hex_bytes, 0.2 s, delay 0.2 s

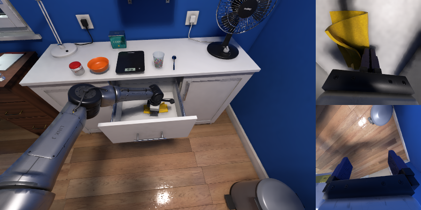R 543 215 -55, 0 100 0, 94 0 -35, 94. L -15 665 428, 0 100 0, -11 0 -99, 3. Base. Head 20 54. Camera 1275, 0 81 58, 100 0 0

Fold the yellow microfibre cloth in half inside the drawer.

800800800800800800000801896814800800800FFF800800800800800
